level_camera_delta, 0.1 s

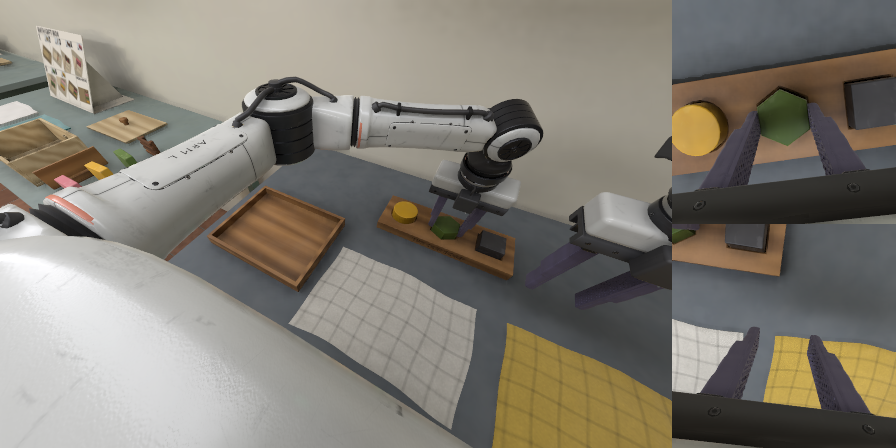R 342 330 147, 5 100 7, 87 0 -49, 55. L 259 404 337, 12 98 19, 87 -1 -50, 53. Base. Camera 447, 0 76 65, 100 0 0

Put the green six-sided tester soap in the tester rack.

R500500500 L500503500500500500496
